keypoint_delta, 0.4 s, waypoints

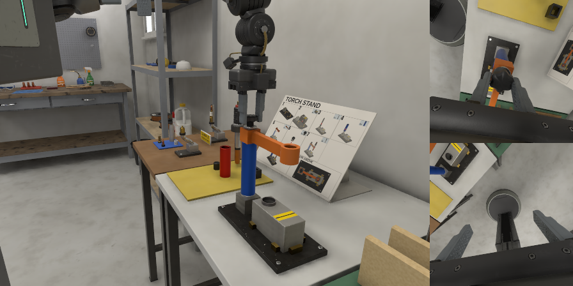R -114 -65 427, 0 100 0, -9 0 -100, 110. L 92 162 725, 0 100 0, 89 0 45, 37. Camera 432, 0 30 95, 100 0 0

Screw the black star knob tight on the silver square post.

R500500500500500501499500501 L499500501467501466532500534
